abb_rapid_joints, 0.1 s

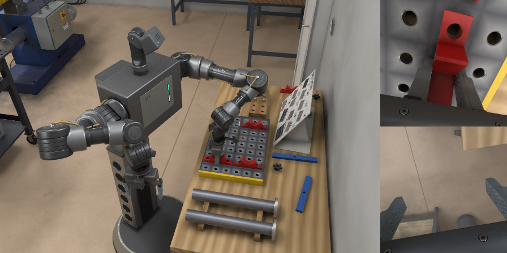R joints 147 56 -132 132 -77 27 -138, 376 -384 1172, 0 0 -100, 90 45 0, 110. L joints 88 18 -116 127 -69 -17 37, 359 148 901, -1 0 -100, 38 -93 0, 29. Torso joints 815. Base. Camera 1069 -999 2238, -47 61 -64, 81 58 -3
T_ROB_R: MoveAbsJ [146.9,56.1,-131.6,132.5,-77.3,26.9,-138.3], vmax, fine, tool0;
T_ROB_R: g_MoveTo 110.0;
T_ROB_L: MoveAbsJ [87.8,18.3,-116.4,126.6,-68.5,-17.2,37.5], vmax, fine, tool0;
T_ROB_L: g_MoveTo 29.4;
Set_torso [814.8];
Set_base [0.0,0.0,0.0];

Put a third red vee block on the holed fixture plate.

T_ROB_L: MoveAbsJ [87.7,18.3,-116.4,126.5,-68.5,-17.3,37.4], vmax, fine, tool0;
T_ROB_L: g_MoveTo 45.4;
Set_base [-0.1,0.0,0.0];
